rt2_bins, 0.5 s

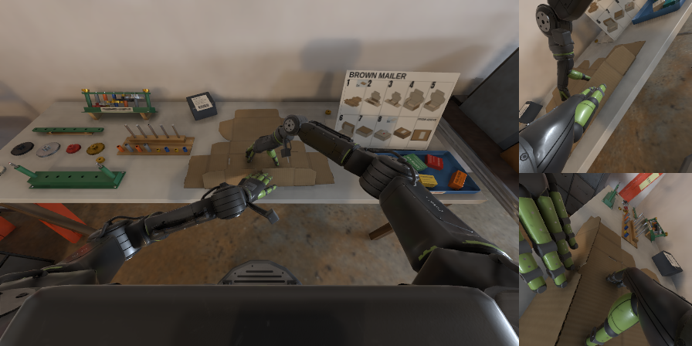R 552 -13 722, 1 -1 -100, 18 98 -1, 96, tips 16 -12 123, 21 106 124, 2 110 125, -13 107 122, -28 104 102. L 361 11 740, 3 -1 -100, -91 42 -3, 29, tips 56 -104 74, 27 -143 97, 6 -153 103, -17 -142 102, -39 -120 88. Base. Head 0 55. Camera 92 0 1297, 57 0 -82, 0 -100 0

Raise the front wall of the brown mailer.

0 128 128 128 128 128 128 0 128 128 128 128 128 128 130 125 129 128 128 128 128 128 128 146 129 112 128 128 129 174 128 128 128 128 128 128 127 128 128 128 128 128 128 128 128 128 128 128 128 128
